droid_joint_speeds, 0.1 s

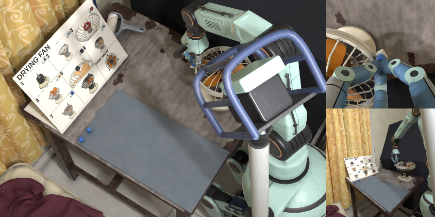R joints 11 2 110 3 57 22, 387 -71 197, 0 0 -100, 83 -55 0, 0, tips 0 -6 146, 5 3 147, -5 3 147. Torso joints 155. Base. Camera -200 739 1664, 32 -35 -88, -76 -65 -2

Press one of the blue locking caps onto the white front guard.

[0.00, 0.04, 0.03, 0.00, -0.07, 0.00, 0.70, 0.000, 0.000, 0.000, 0.000, 0.000, 0.000, 0.000, 0.000, 0.000, 0.000, 0.000, 0.000, 0.00]
